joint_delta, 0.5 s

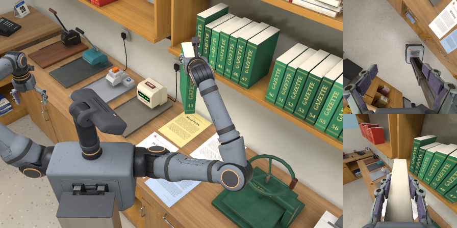R joints 60 122 118 121 -63 21, 373 -337 843, 93 12 -34, 12 -99 0, 40. L joints 4 147 109 146 -78 11, 403 336 572, 0 0 -100, 0 -100 0, 106. Torso joints 870. Camera -635 -260 1526, 72 -1 -70, 0 -100 1

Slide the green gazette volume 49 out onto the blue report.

R454518492573564428479 L502497501498499501500
